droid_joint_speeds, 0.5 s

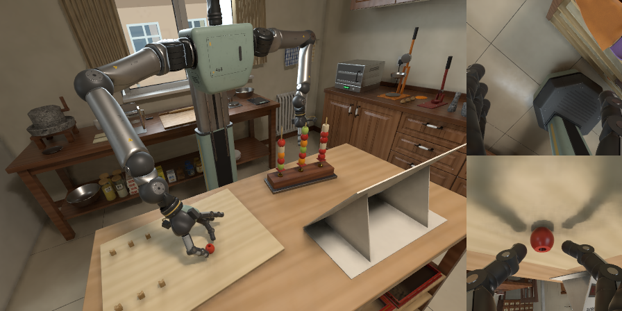R joints 81 65 -123 81 -18 15 -19, 585 -418 882, 41 36 -84, -66 75 0, 40, tips 0 -30 145, 23 103 129, 0 28 147, -23 103 129. L joints 58 93 -128 122 -12 -30 -146, 207 440 810, 17 2 -99, 49 -87 7, 126, tips 0 76 145, 23 -74 147, 0 -74 147, -23 -74 147. Torso joints 856. Base. Camera 1011 -547 1431, -75 44 -50, 55 83 -9

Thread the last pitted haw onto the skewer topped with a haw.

[-0.06, -0.04, 0.01, -0.06, 0.05, 0.01, 0.01, 0.90, 0.000, 0.011, 0.000, 0.000, 0.000, 0.000, 0.000, -0.012, 0.000, 0.000, 0.000, 0.000, 0.00, 0.00, 0.00, 0.00, 0.00, 0.00, 0.00, 0.00, 0.000, 0.000, 0.000, 0.000, 0.000, 0.000, 0.000, 0.000, 0.000, 0.000, 0.000, 0.000, 0.000, 0.000, 0.000, 0.000]
